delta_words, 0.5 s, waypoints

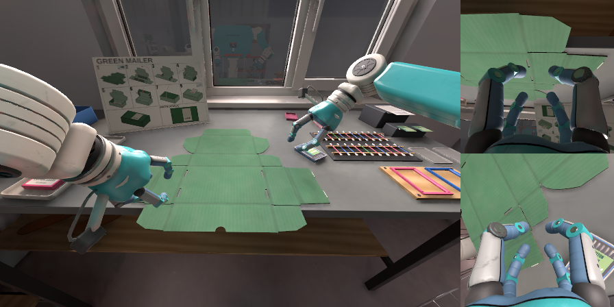R 195 231 387, -58 81 -4, 80 58 13, 35, tips 0 -24 123, 24 0 123, 0 24 123, -24 0 123. L -154 232 219, 10 85 51, -72 42 -56, 45, tips 0 30 123, 29 0 123, 0 -29 123, -29 0 123. Base. Head 0 35. Camera 1042, 0 57 82, 100 0 0

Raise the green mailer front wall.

R left 2 down 1 away 5 tipnear 27 cw 24 tipleft 34 open 1t500500499i500500500m500501500r500500500 L right 59 down 33 near 85 tipaway 22 tipleft 2 open 1t500501500i501500500m500500500r500500500 B500500500
